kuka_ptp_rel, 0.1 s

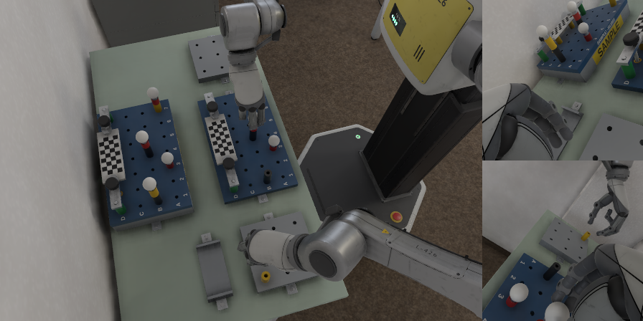R joints 60 46 -67 129 69 -57 8, 483 6 134, -1 0 -100, 10 100 0, 24, tips 15 30 135, 26 71 135, 6 70 135, -11 45 64. L joints 44 88 -68 127 54 -35 36, 550 342 111, -1 -1 -100, -86 52 0, 32, tips 15 -26 134, 26 -74 135, 7 -75 135, -11 -43 71. Torso joints 729. Base. Camera 656 526 946, -12 -44 -89, -96 26 0

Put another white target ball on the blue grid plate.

R: GRIP(8.8)
L: PTP_REL {A1 -1.38, A2 -0.20, A3 0.21, A4 -1.43, A5 -1.34, A6 0.69, A7 1.33}
